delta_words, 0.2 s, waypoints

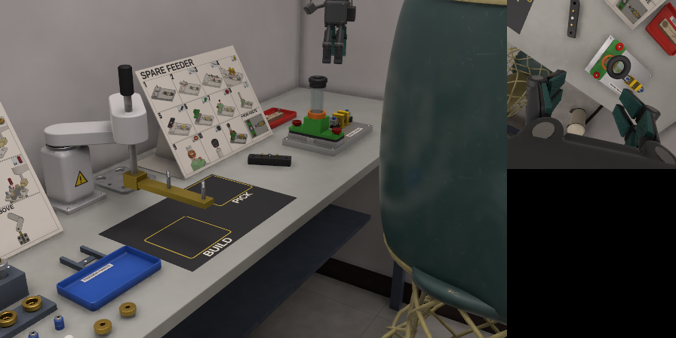R 216 318 1551, 0 100 1, 23 -1 97, 90. Base. Camera 1449, 0 38 92, 100 0 0

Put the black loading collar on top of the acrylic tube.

R right 30 up 11 near 54 tipaway 0 B500500500
